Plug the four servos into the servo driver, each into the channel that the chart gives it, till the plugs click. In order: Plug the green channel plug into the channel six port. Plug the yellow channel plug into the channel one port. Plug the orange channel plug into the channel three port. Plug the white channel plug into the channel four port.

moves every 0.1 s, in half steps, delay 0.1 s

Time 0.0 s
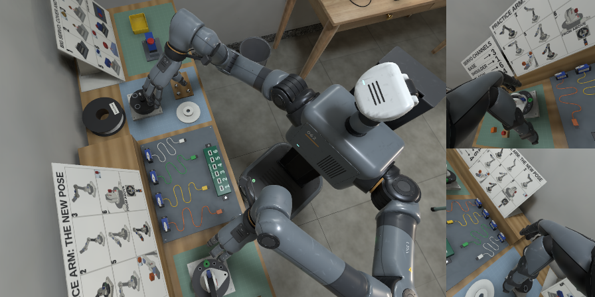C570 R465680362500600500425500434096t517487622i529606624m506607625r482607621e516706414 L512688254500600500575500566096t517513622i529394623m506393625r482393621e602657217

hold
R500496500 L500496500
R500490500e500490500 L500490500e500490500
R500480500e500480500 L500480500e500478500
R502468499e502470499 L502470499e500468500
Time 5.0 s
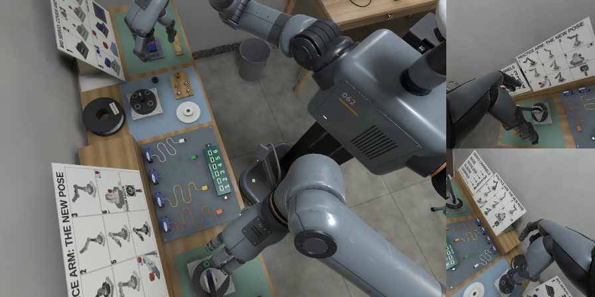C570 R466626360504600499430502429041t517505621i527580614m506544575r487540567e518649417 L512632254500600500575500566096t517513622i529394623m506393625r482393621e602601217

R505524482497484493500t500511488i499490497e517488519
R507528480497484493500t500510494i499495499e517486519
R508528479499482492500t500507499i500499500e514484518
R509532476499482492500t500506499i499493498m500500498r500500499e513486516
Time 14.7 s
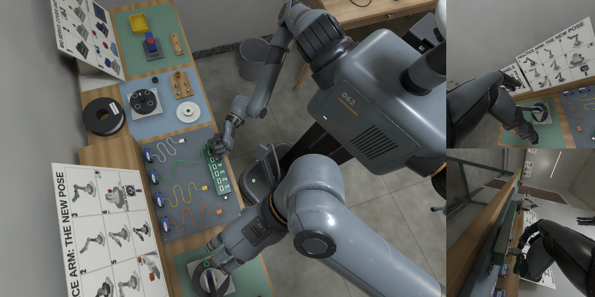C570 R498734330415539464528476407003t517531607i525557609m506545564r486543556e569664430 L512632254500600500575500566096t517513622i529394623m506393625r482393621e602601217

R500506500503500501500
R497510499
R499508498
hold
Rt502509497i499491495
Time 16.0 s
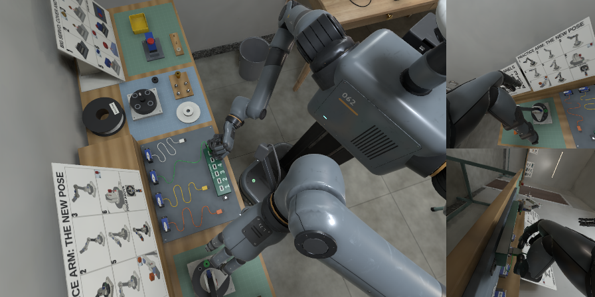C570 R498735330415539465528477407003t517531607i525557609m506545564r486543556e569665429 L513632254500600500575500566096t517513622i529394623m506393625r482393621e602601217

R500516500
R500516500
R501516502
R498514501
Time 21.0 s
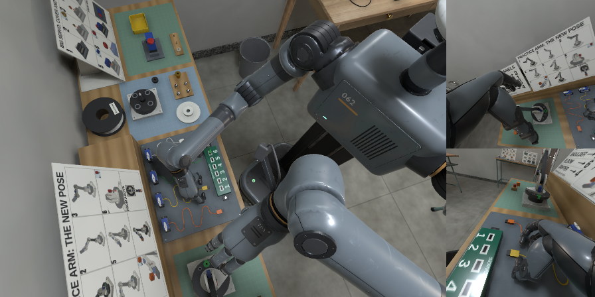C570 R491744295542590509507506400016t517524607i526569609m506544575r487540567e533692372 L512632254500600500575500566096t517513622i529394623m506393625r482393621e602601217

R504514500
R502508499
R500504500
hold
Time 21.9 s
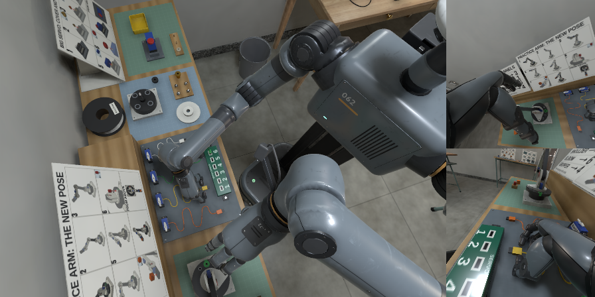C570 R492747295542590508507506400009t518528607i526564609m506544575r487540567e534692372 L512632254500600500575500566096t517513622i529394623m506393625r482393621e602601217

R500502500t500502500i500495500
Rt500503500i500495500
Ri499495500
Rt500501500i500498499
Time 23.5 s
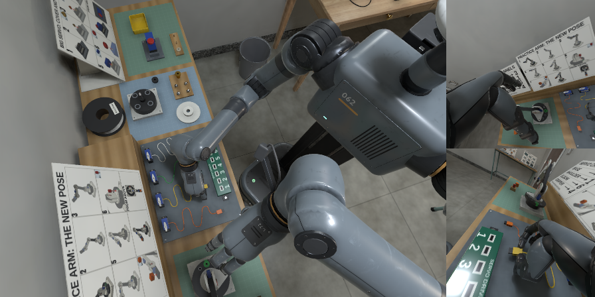C570 R492738295516599499506498400003t517531606i525557608m506544566r487541558e543694382 L512632254500600500575500566096t517513622i529394623m506393625r482393621e602601217

R520472500489500535500t501508498i499492496m500501498r500501499
R524476500486500534500e560502528
R526480500487500536500t502507497r500501499e566500526
R526484500489500535500t502509496i499491495e564496527
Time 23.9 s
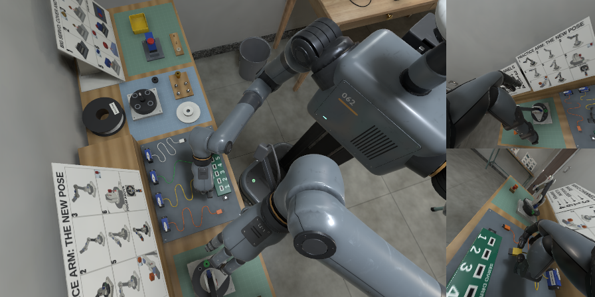C570 R496732295489599490508491401003t517531607i525557609m506545563r487542557e554694389 L512632254500600500575500566096t517513622i529394623m506393625r482393621e602601217

R529488501489500535500t502508497i499492495e566494526
R527492502487498536500t502507497e568490525
R527492502487498536500t502508497
R529494501487500536500
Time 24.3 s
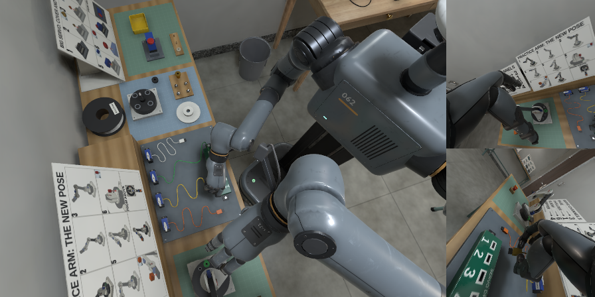C570 R501729295464591481512484402003t517531607i525557609m506545563r486543556e568693395 L512632254500600500575500566096t517513622i529394623m506393625r482393621e602601217

R527498502487500536500t502510496i499491494
R526500500487500536500t502508497i500492496
R524504500489500535500t502510496i499491495
R520506502489500535500t502511495i499489493
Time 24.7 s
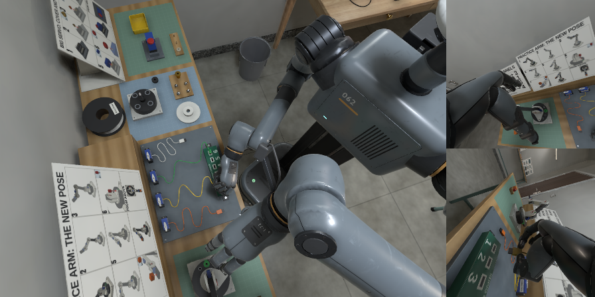C570 R506728295441576473517479404003t517531607i525557609m506545563r486543556e583689399 L513632254500600500575500566096t517513622i529394623m506393625r482393621e602601217

R518510501487500536500t502510496i499491494
R515512500487498536500t502507497i500493496
R512514502488498533500t502509496i499491495
R507516501490500528500t502507497i500493496
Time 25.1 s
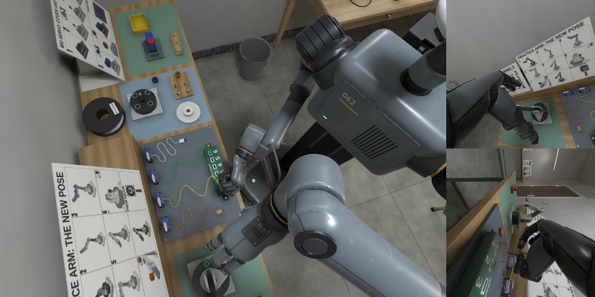C570 R509729295424555467523476406003t517531607i525557609m506545563r486543556e593685399 L513632254500600500575500566096t517513622i529394623m506393625r482393621e602601217

R503518501493500520500
R501518502496500511500
R500518500
R500514500
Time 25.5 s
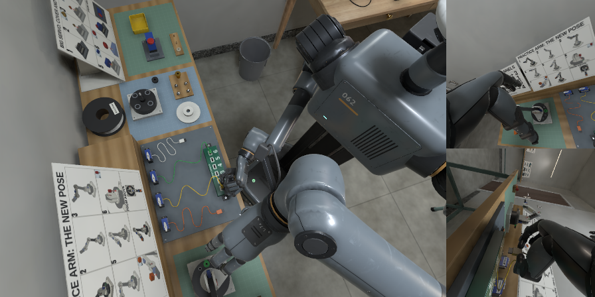C570 R510732295416541464527475407003t517531607i525557609m506545563r486543556e594685398 L512632254500600500575500566096t517513622i529394623m506393625r482393621e602601217

R500508500
hold
hold
hold
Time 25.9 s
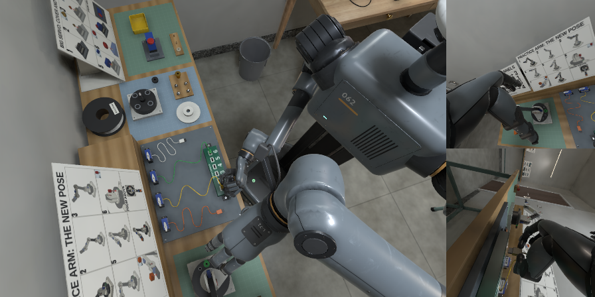C570 R510734295416541464527474407003t518531607i525557609m506545563r486543556e594686398 L512632254500600500575500566096t517513622i529394623m506393625r482393621e602601217

R500506500503500503500
R498512501506500504500
R500508500
R502504499502502499500
Rt502508497i500492495
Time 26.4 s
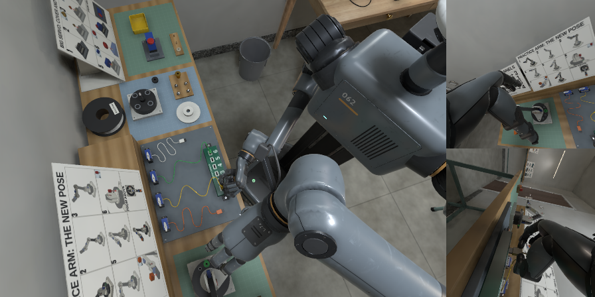C570 R510735295415540465528477407003t517531607i525557609m506545563r486543556e595686397 L513632254500600500575500566096t517513622i529394623m506393625r482393621e602601217

Rt502510496i499490494
Rt502511495i499489493
Rt503513495i499488493
Rt503514494i499486492
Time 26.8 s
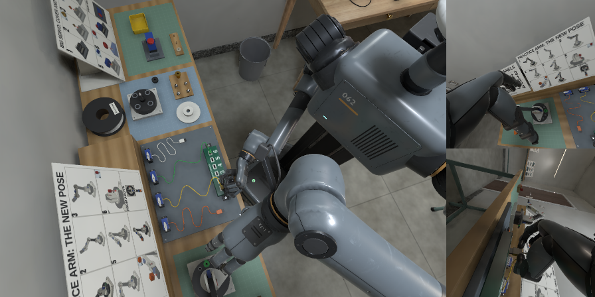C570 R510735295415541466527478406003t517531607i525557609m506545563r486543556e595686396 L513632254500600500575500566096t517513622i529394623m506393625r482393621e602601217

Rt503516493i499485491
Ri499485490
R500508500
R500514500
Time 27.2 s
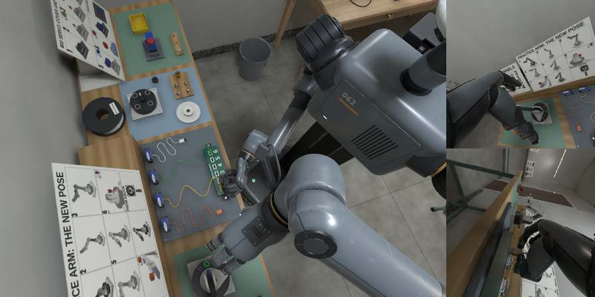C570 R510735295415541466527478406003t517532607i525557609m506545563r486543556e595686396 L513632254500600500575500566096t517513622i529394623m506393625r482393621e602601217

R500516500
R498516501
R498516501
R498514501
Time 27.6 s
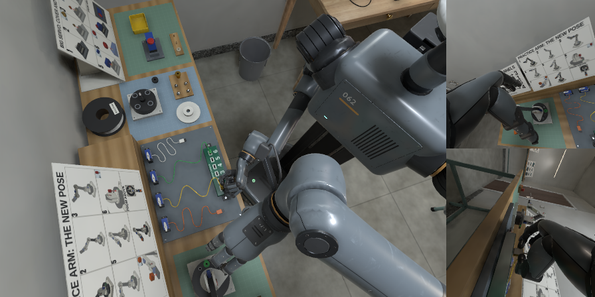C570 R510737295415541466527477406002t515532607i525557609m506545563r486543556e595686395 L513632254500600500575500566096t517513622i529394623m506393625r482393621e602601217

R498512501
hold
R498512501t507515493
hold
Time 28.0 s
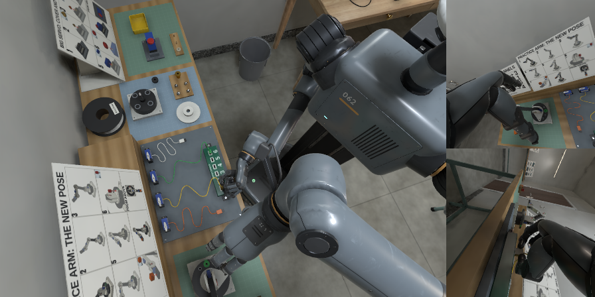C570 R510738295415540466527477406002t515532607i525557609m506545563r486543556e595686395 L513632254500600500575500566096t517513622i529394623m506393625r482393621e602601217

hold
R501508502t503508497i499492496
R503504501t499500500i500499500
R505496502t500499500i500501500
R508488503i500501500
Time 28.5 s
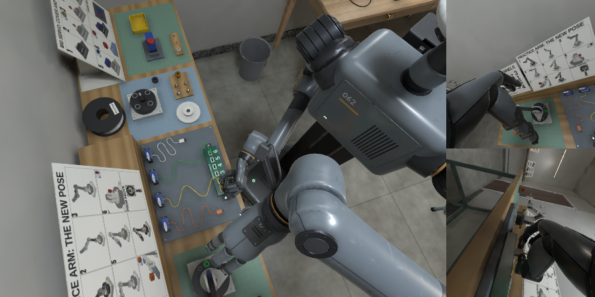C570 R510738295415541466527478406002t514532607i525557609m506545563r486543556e595686395 L513632254500600500575500566096t517513622i529394623m506393625r482393621e602601217

R511470504
R512456503m500500501r500500501
R511452504502500495500t501495501i501507500m500499505r500499505
R507454501505498487500t502491501i501511499m500500506r500497506
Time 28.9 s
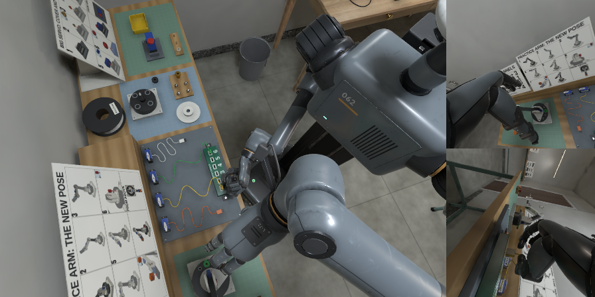C570 R512732296415541466527478406004t515531607i525558609m506545563r486543556e598684397 L512632254500600500575500566096t517513622i529394623m506393625r482393621e602601217

R501456497509498476500t502493501m500500506r500498507
R495462493513500468500t501497500m500500506r500499505e486506502
R490470487513500464500i500501500m500500505r500500504e471520493
R488480481513498464500m500499504e445528493
